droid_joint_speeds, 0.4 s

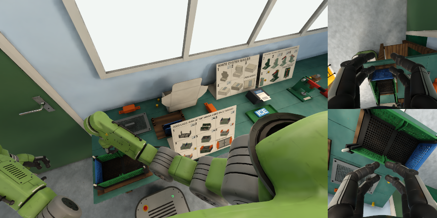R joints -42 13 32 62 129 137 55, 441 134 978, 0 1 -100, -43 90 1, 10, tips 19 -13 146, 18 13 146, -18 14 147, -18 -14 147. L joints 38 -14 68 59 118 150 -111, 406 454 1033, 0 0 -100, 98 -19 0, 34, tips 19 25 147, 18 -25 147, -18 -25 147, -18 25 147. Torso joints 842. Base. Head -20 53. Camera 103 -23 1680, 56 -21 -80, -34 -94 0

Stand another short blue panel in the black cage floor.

[0.55, -0.50, 0.43, 0.13, -0.08, 0.12, -1.44, 0.92, 0.000, 0.000, 0.000, 0.000, 0.000, 0.000, 0.000, 0.000, 0.000, 0.000, 0.000, 0.000, 0.00, 0.00, 0.00, 0.00, 0.00, 0.00, 0.00, 0.73, 0.000, 0.000, 0.000, 0.000, 0.000, 0.000, 0.000, 0.000, 0.000, 0.000, 0.000, 0.000, -0.001, 0.000, 0.000, 0.000, 0.00, 0.00]
